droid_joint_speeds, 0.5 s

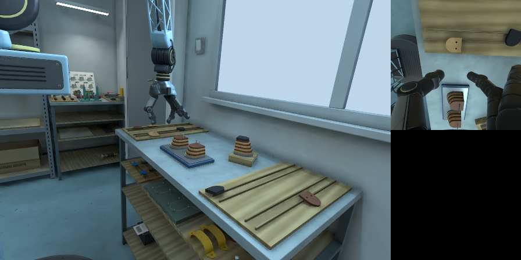R joints -12 38 12 123 -20 19 40, 551 205 105, 1 2 -100, 100 1 1, 52, tips 0 -39 176, 30 122 159, 0 37 178, -30 123 159. Torso joints 555. Base. Camera 134 -631 307, 57 78 -25, 81 -58 7

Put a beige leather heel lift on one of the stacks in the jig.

[-0.29, 0.17, -0.11, -0.11, 0.01, -0.06, 0.18, 0.65, 0.000, 0.000, 0.000, 0.000, 0.000, 0.000, 0.000, 0.000, 0.000, 0.000, 0.000, 0.000, 0.000, 0.000, 0.000, 0.000]
